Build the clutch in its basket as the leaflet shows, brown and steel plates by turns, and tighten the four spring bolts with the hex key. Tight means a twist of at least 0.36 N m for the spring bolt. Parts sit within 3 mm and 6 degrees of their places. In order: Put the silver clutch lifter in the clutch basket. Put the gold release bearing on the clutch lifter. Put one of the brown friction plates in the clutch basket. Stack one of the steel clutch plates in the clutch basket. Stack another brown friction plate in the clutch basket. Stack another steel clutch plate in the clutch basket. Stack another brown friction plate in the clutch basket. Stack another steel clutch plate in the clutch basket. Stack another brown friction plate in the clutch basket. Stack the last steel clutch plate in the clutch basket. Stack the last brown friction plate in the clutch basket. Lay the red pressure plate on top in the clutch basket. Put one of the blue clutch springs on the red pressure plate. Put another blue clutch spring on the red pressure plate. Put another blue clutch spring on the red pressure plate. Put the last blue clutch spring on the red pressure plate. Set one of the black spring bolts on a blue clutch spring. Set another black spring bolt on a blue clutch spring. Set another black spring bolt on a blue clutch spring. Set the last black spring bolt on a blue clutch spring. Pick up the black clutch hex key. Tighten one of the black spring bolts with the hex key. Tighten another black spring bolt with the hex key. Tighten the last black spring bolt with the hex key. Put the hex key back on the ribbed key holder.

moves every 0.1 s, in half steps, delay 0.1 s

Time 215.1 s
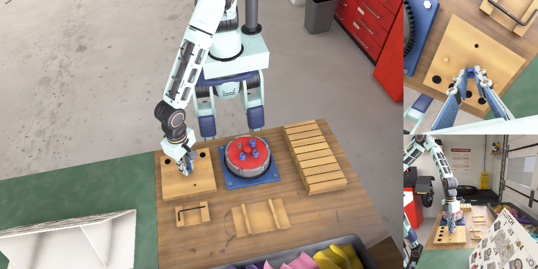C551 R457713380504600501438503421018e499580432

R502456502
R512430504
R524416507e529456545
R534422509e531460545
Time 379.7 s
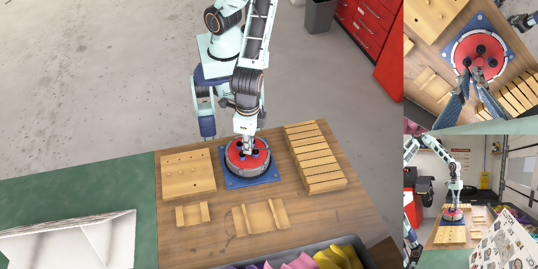C551 R509691391497600497536504593008e533569455

R504504500502528500500
R504504498502540500500
R502504494500548500500
R502504492500554500500
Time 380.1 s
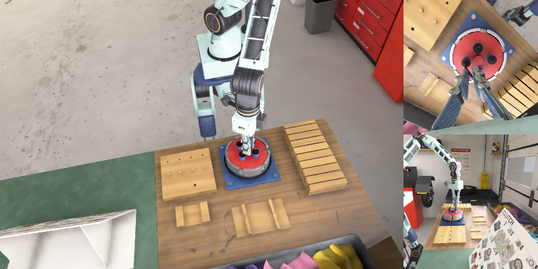C551 R510691391496600499552503586013e535570454

R500504490500554500500
R498504490500546500500
R498506488498538500500
hold
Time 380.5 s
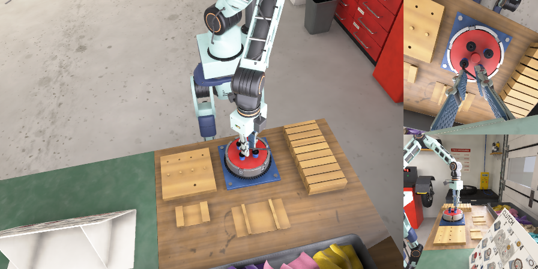C551 R512691391496600501572502569021e538572454

R496506488498520500500
hold
hold
R496506490498508500500
R498506490498498500500
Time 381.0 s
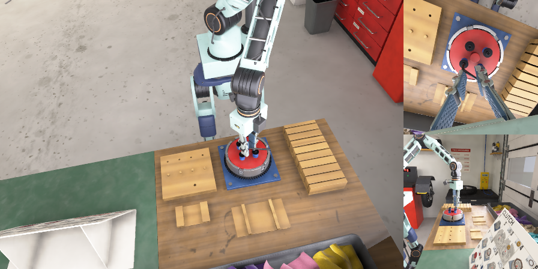C551 R512691391496600501574502567022e538572454

R498506492498486500500
R498506494498474500500
R498506498498462500500
R498504500498454500500
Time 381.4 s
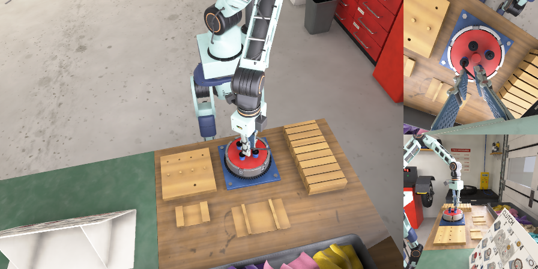C551 R511691391497600500560502580016e536571454

R498504500500452500500e490494500
R498504500500458500500
R500504502500464500500
R500502502500470500500
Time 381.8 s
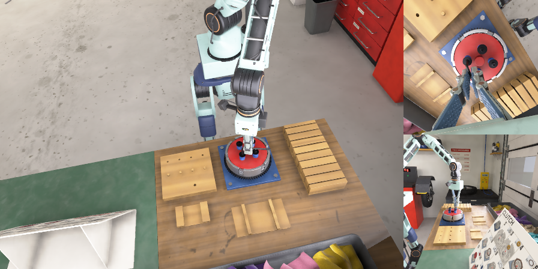C551 R509691391497600498526503597005e533569454

R500502504500478500500
R500502504500484500500
R500502502500490500500
hold
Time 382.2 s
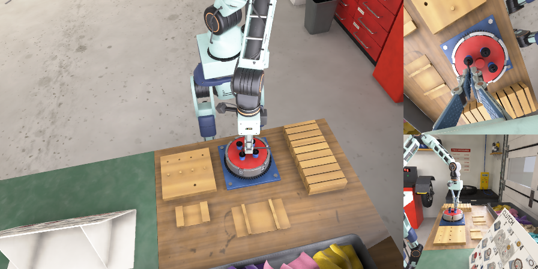C551 R509692391497600497509503600003e531568455

hold
R500484500500504500500
R500470500500508500500
R498476498500520500500
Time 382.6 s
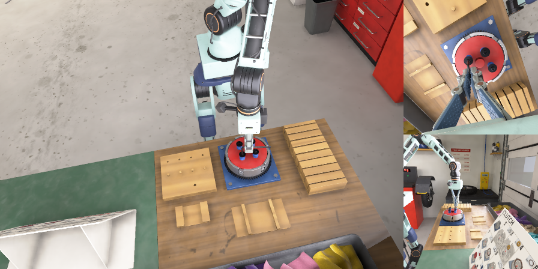C551 R509689391497600497510503599003e531567455

R496492494500536500500
R496500490502550500500
R496500490500558500500
R494500490500560500500
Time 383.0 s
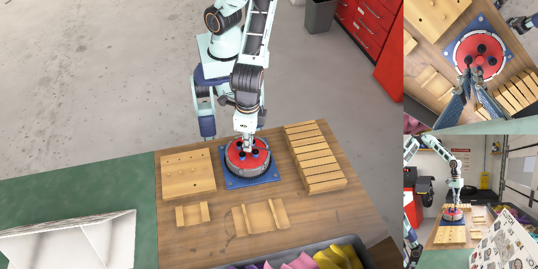C551 R509687390496600499539503592003e533568456

R494500492500558500500
R496500490500552500500
R496500492500546500500
R496500494500540500500
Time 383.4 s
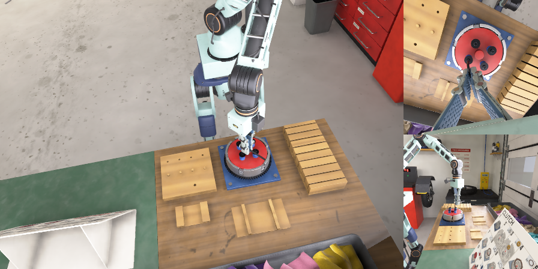C551 R510687388496600500574502568003e536571454

R496500496500532500500
R496502498500522500500
R498502498498514500500
R500508498498508500500
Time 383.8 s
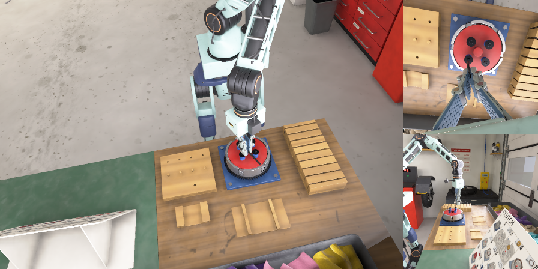C551 R510688387497600501586502550003e539573453

R500512500500504500500
hold
hold
hold
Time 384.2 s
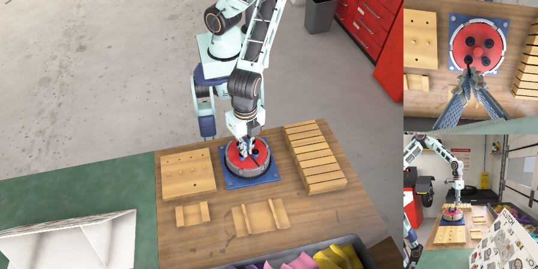C551 R510689387497600501588503548003e539574452

R500504500
R500508500
R500510500
R500508500
R500508500e508508496
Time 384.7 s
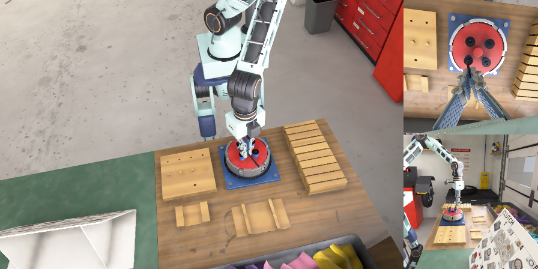C551 R510691387497600501588503548003e539574452

R502506500
R502504500
hold
hold
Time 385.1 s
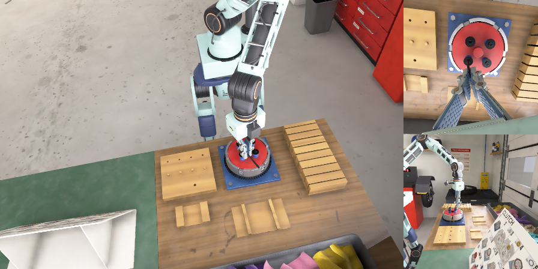C551 R510692387496600501588503548003e540575451

R500502500500502500514
R500502500500502500511
hold
hold
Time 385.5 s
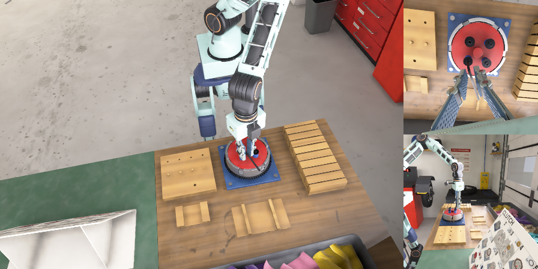C551 R511692387496600501588503547017e541576451

R500488500500498500500
R500468500
R500464500500488500500
R500478500500470500500
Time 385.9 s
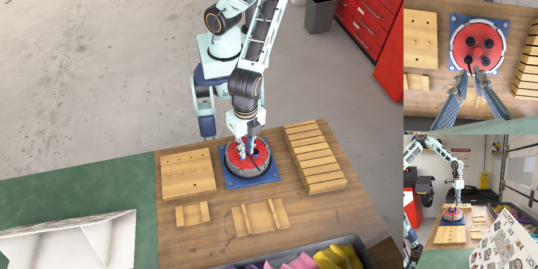C551 R510688387496600501587503549017e540574452

R500492498500452500500
R500498498500442500500
R500498498500436500500
R502498498500432500500
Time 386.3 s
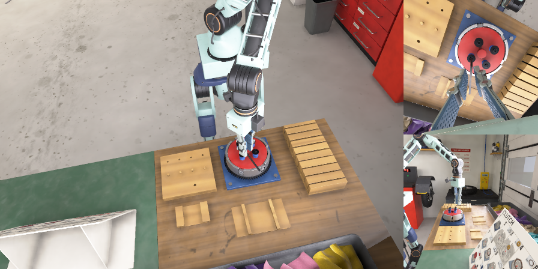C551 R509686387496600499563503577017e536571454

R500498498500432500500
R500500500500434500500
R500500500500434498500
R500500500502434498500
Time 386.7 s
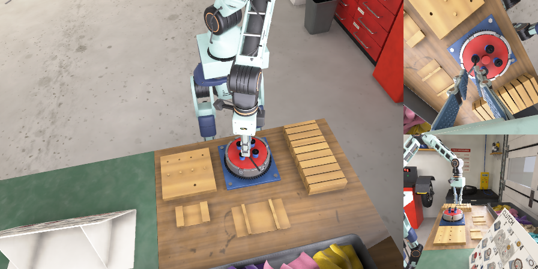C551 R506686386497600498517503599017e531568454

R500498498502432500500
R502498498502434500500
R500500500502432498500
R500500500502434498500
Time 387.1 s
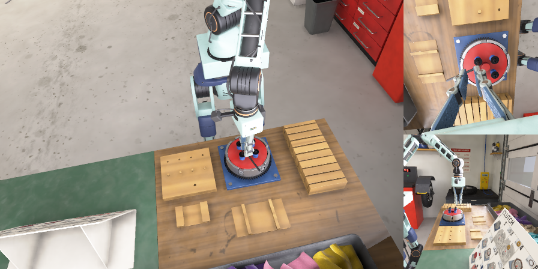C551 R505685385499600498467501594017e526567453

R500500500502434498500
R502500500504432498500e488502494
R500502498504434498500
R500502500504434498500
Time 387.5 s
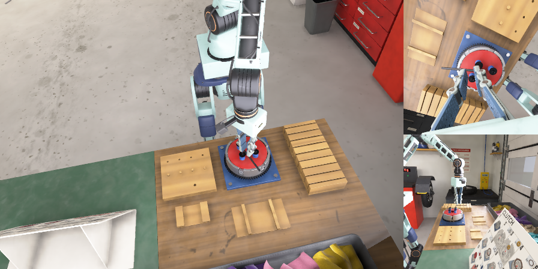C551 R504685382501600500424500565017e522566452

R500500500504434498500
R500500500506434498500
R500502500506432498500
R500504500506432498500
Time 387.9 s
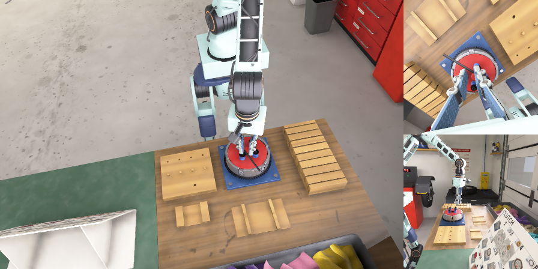C551 R505686380501600505402500521017e518567450

R500502498506434498500
R500502498506436498500
R500508498506442492500
R500518498510454484500
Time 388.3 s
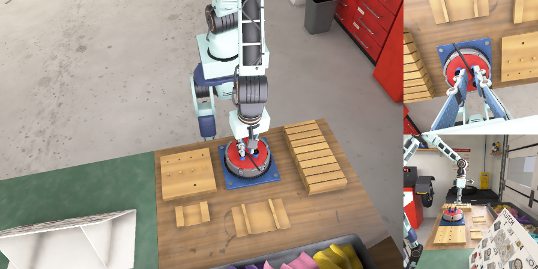C551 R506687378499600509404502471017e516568448

R500526494517474472500
R500526488521492458500
R500518486525504451500
R500506486527508449500
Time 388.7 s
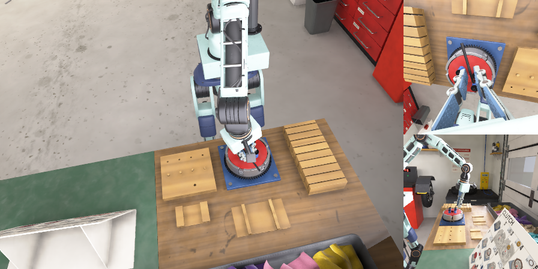C551 R508693376521595523414529458017e507574438

R500500488527508451500
R500500488527510449500
R498504490527510451500
R498504492525508453500e439602457
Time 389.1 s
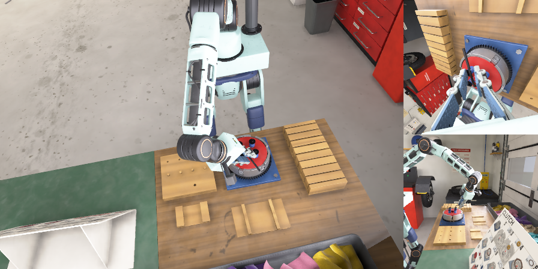C551 R509694374555574539430566473017e490591425

R500504496523508457500
R500504498521506464500
R500504498517504472500
R500502498510504480500
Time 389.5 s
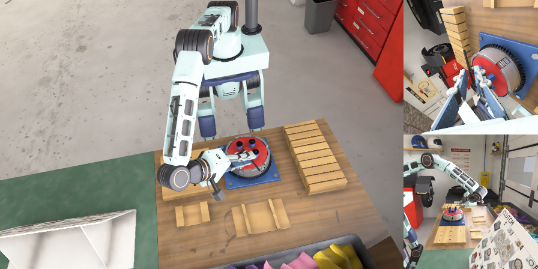C551 R509695374575548546452587488017e478612417

R500502500506504488500
R500500502504502492500
hold
R500502500502500498500
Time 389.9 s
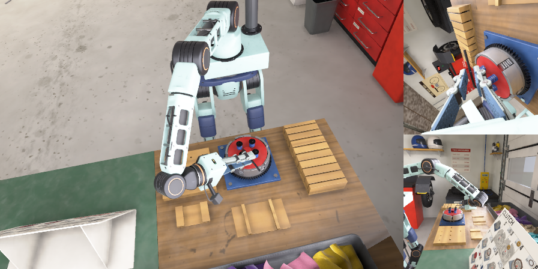C551 R509696374579539547460591492017e475620416

hold
hold
hold
R500500500500504500500
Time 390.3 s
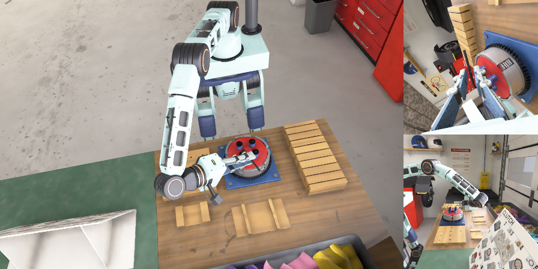C551 R509696374580538547460592493017e475621416

R498498500500506502483
hold
hold
hold
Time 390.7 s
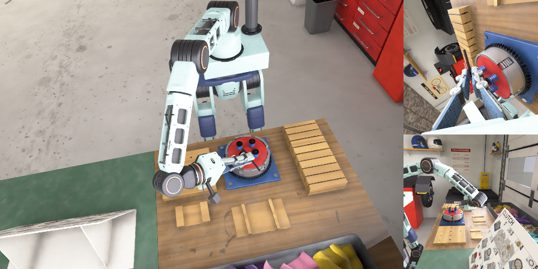C551 R509695374581539545459591494005e474619417

hold
hold
hold
R500490498
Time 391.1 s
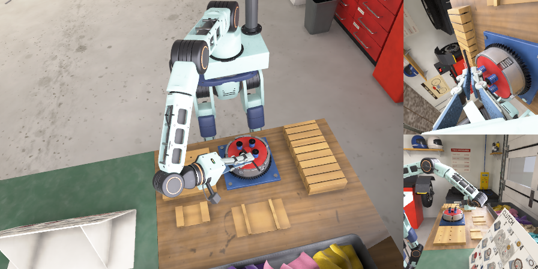C551 R509696374581539545459591494004e474619417

R500480498496500498500
R500472498488500494500
R498470498482500492500
R488474494478492505500
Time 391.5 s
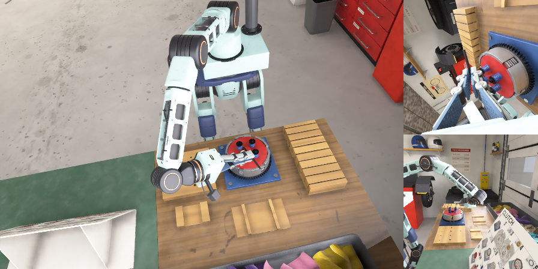C551 R509691373582539543462592489004e474615418

R478480489475484521500
R470484485475478531500
R458488483475476535500
R452490479473476535500
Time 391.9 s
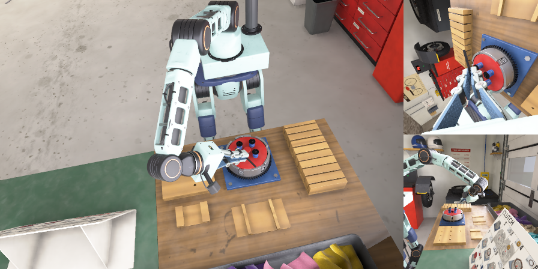C551 R503686370568559543451581467004e477606420

R449490477471474535500
R447490475471474533500
R447490475471474531500
R443492473469472529500
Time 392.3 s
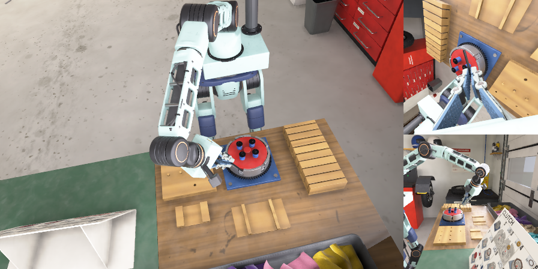C551 R492683364542582539442557442004e484598422

R441496473465470529500
R443500473465470525500
R443504473465470523500
R445510473463470521500
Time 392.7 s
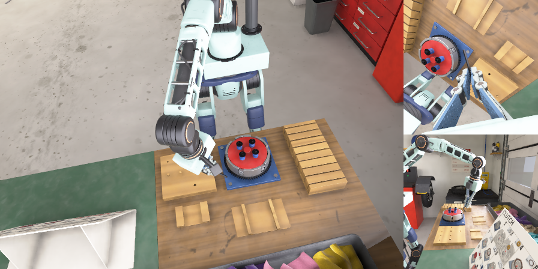C551 R480682358517596523449528419004e488588428

R451516477464470517500
R451522477462468515500
R455530477464468513500
R459540477464466509500
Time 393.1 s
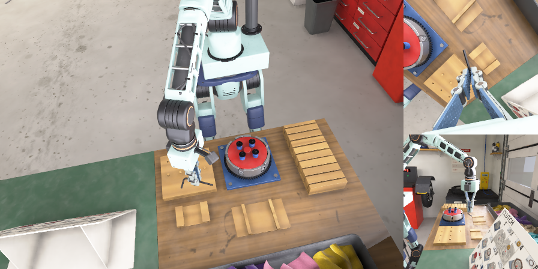C551 R469685352503600498469498405004e489578435

R464552479464464507500
R470564485466466505500
R478574489468466501500
R486576492476468499500
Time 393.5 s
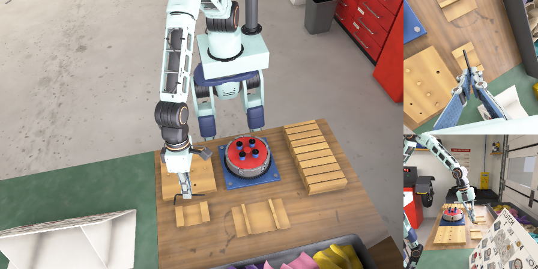C551 R463697349502596473496473404004e481575440

R490574496482474498500
R496562498490486498500
R500548502496494498500
R502532502
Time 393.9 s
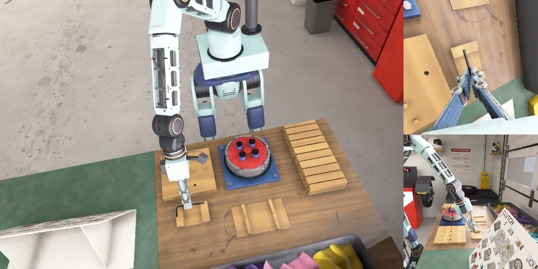C551 R462710348507593463511462408004e466582439

R502520500
R500510500
R500504500
hold
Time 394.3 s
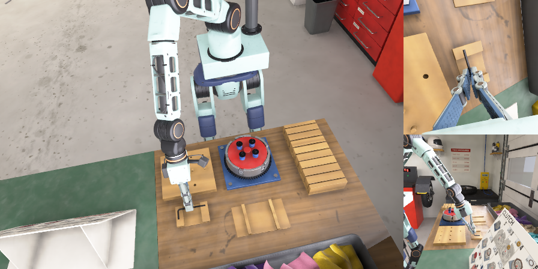C551 R462714348508592463511462408004e464585438

hold
R502504500
R502508502
R500510502
R500508502
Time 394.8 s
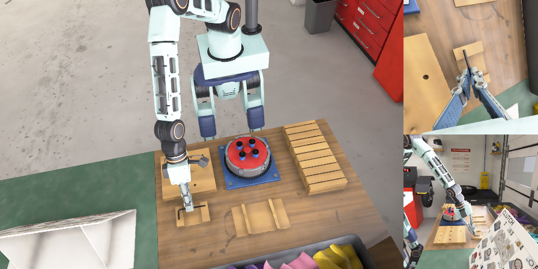C551 R462715348508592463511462408004e464586437

R500506500
R500504500
R500502500
R500502500500500500514
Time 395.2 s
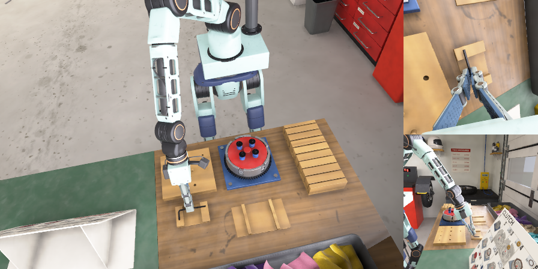C551 R462717349508592463511462408004e463587437

R500502500500500500504
hold
R500496502
R500486504
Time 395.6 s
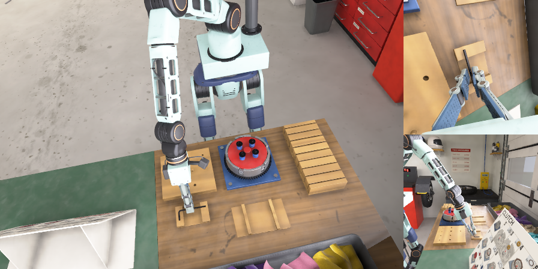C551 R462717348508592463511462408010e463587437

R500472506e512478510
R498456508500502500540
R498440516508512498500
R497430526520522498500
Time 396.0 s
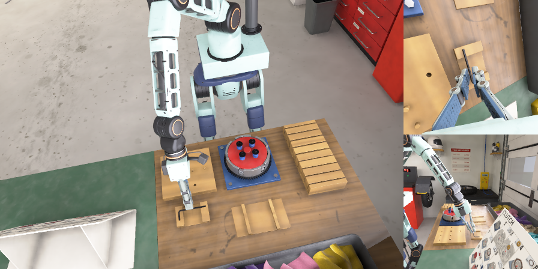C551 R462711350508592463510462408010e465582439

R497424528526530497500
R495424530530536497500
R493424532532538497500
R495430530530536497500
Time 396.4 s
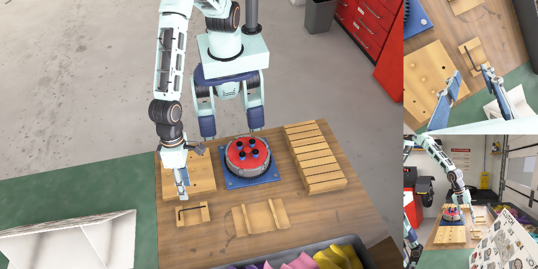C551 R460696355504597477490478403050e478573442

R495442526526530499500
R498456520522524499500
R500468514516516498500
R498476510512512498500
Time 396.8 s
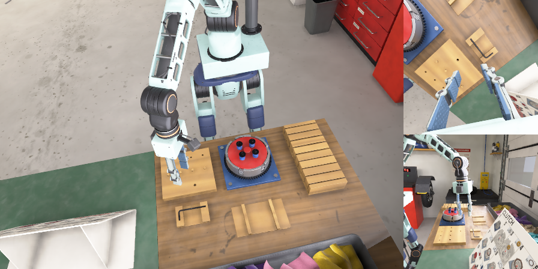C551 R459683360503600495467496406050e485572442

R498486508508508500500
R500492504504504500500
R500496502502502500500
hold
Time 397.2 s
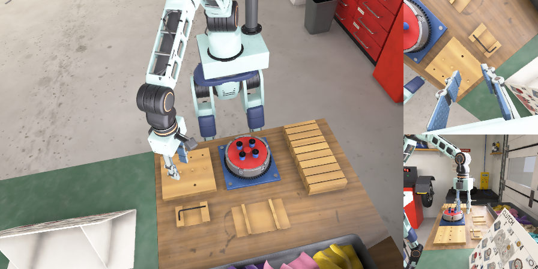C551 R458680362503600501461502408050e485572442

hold
hold
hold
hold
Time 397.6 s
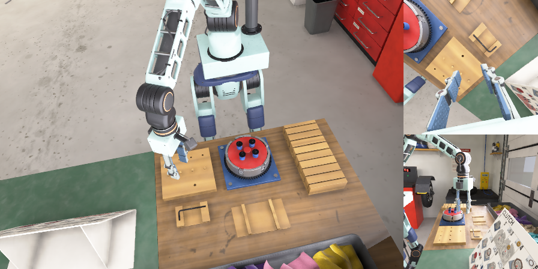C551 R458680362503600502461503408050e485572441

hold
hold
hold
hold
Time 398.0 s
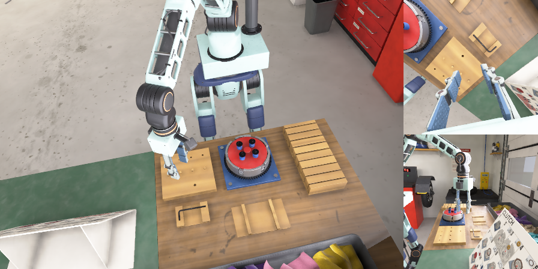C551 R458680362503600502461503408050e485572441

done
